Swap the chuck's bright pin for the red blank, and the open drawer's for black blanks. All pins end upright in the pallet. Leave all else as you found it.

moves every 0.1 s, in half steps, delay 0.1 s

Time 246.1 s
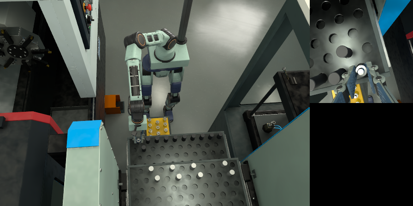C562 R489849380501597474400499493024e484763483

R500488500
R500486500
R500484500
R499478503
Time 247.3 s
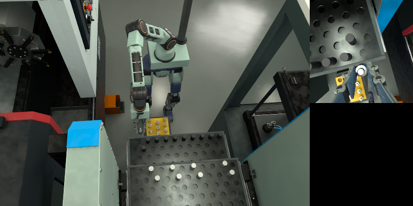C562 R493835393501596473400499493024e487752494

R546536564504500499500
R549552544
R550564529
R558576520e507506478
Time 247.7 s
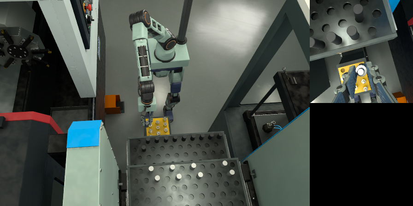C562 R503845406501597474400499493024e491744503

R562580514
R563580510
R562580508
R563582512
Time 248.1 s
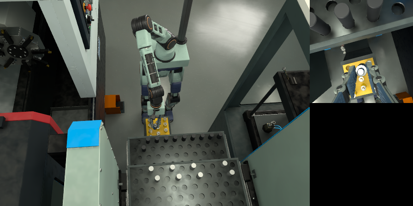C562 R516862409501597475400499493024e494746497

R563582512
R563580510
R560582507e541528441
R547586507
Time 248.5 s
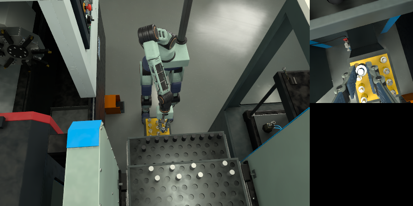C562 R530881411501597475400499493024e502750485

R532586508
R517576505
R505568502
R498554501
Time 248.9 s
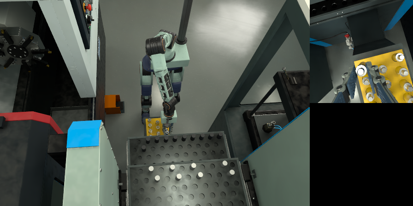C562 R536899412501597475400500493024e511757472

R498540501e521522476
R500524500
R500514500
R501506502
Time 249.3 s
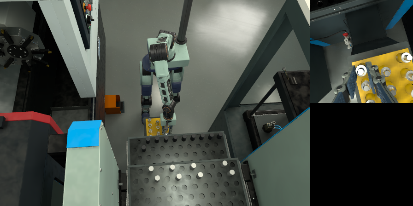C562 R536907412501597475400499493024e516763467

hold
hold
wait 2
R500500500
R499504498
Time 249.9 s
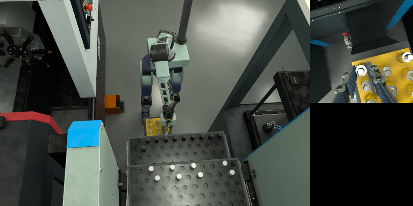C562 R536908412501597475400499493024e517763466

R499506498
R500504500
R500504500
R500504500
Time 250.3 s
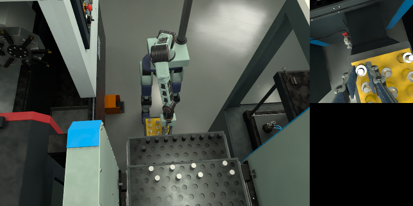C562 R536909412501597475400499493024e518764465

R502506499
R503508501
R503508501
R498508501
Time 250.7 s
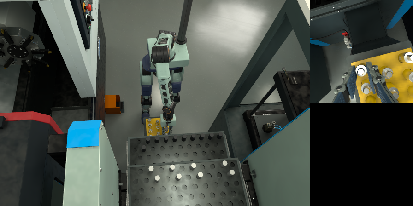C562 R536910412501597475400500493024e519765465

R498508501
R500508500
hold
R500502500
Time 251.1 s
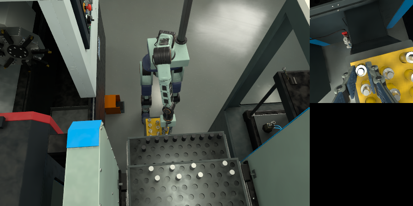C562 R536913412501597475400500493024e521766463

R500502500
R500504500
R500504500
R500500500
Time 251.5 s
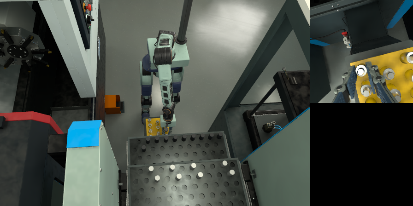C562 R536913412501597475400499493024e522766463

hold
hold
hold
hold
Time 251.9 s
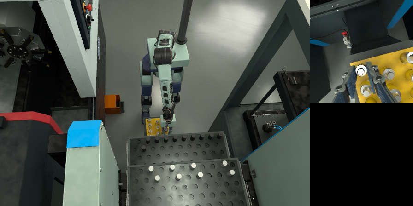C562 R536913412501597475400499493024e522766463

hold
R500500500500500500514
R500500500500500500510
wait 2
R500500500500500500504
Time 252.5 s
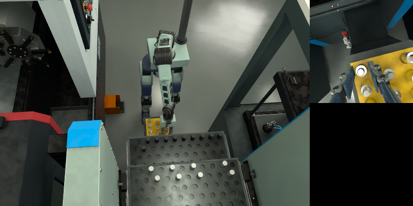C562 R536913412501597475400499493034e522766463

R500494500
R500488500
R500484500
R500482500
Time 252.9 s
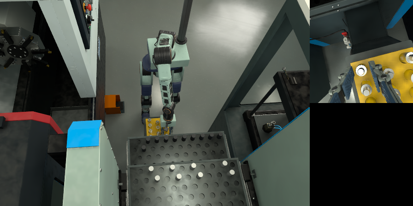C562 R536912412501597475400499493038e521765464

R500480500
R501474502
R501464502
R498452501
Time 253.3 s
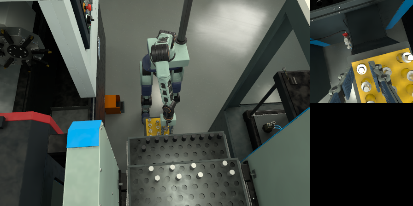C562 R536907412501597475400499493038e517762466

R496440499
R493428498
R482418496
R469416496e446468557
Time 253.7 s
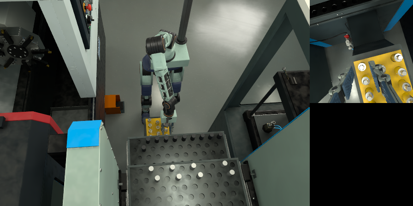C562 R535894412501597474400499493038e511755474

R460414495
R457412492
R454414491
R455418493
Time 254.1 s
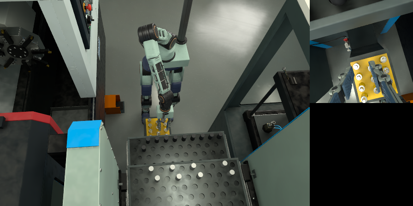C562 R527875411501597474400499493038e501748487

R453414493e474480552
R456416494
R454414495
R455416493
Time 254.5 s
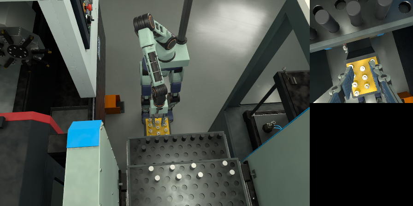C562 R517856409501597474400499493038e496743498

R456420488
R458428483e488498519
R462440471
R464454458
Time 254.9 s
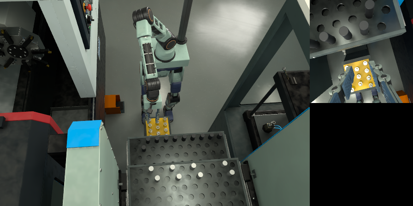C562 R508838407501597474400499492038e494741505

R469470443
R475484430
R480498418
R485508408
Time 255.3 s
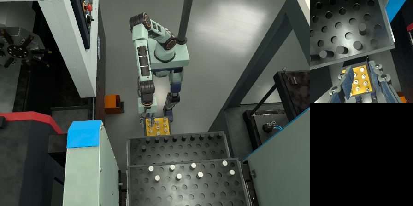C562 R501831395502597475400500492038e491746498

R486510405
R485512408e504568420
R487526426
R490542448
